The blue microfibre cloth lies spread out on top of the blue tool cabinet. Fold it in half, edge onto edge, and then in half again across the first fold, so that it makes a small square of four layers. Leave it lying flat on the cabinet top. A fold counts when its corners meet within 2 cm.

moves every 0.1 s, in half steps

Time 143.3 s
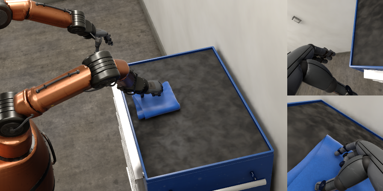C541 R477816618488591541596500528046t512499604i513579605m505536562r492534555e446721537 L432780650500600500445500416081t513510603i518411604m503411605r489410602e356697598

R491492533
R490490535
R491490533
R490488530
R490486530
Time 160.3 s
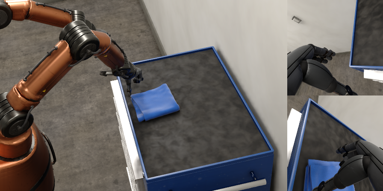C541 R460805618500600499541501591059t513491603i513588604m505537562r492534556e431700550 L432780649500600500445500416081t513510603i518411604m503411605r489410602e356697598

R494494526503518499500
R497496514503510499500
Ri500503499
hold
hold
hold
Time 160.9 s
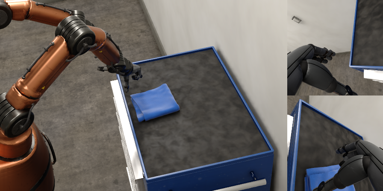C541 R459805622500600500549500587060t512490603i513588604m505537562r492534556e429699554 L432780650500600500445500416081t513510603i518411604m503411605r489410602e356697598

hold
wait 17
R502474490
R505450478
R510436461
R516434444
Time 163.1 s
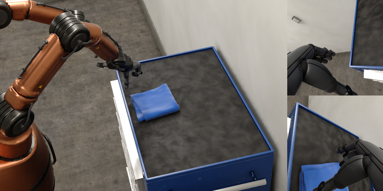C541 R460798618500600500548500587060t512490603i513588604m505537562r492534556e425693549 L432780650500600500445500416081t513510603i518411604m503411605r489410602e356697598

R524446426
R532458411
R531468413
R526472422
R519478437e488484461
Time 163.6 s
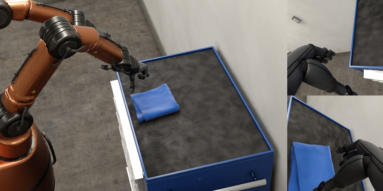C541 R468784596501600501548499587060t512490603i513588604m505537562r492534556e423685530 L432780649500600500445500416081t513510603i518411604m503411605r489410602e356697598

R514484454497500501500e488488478
R509490478e494496489
Re498500495
hold
hold
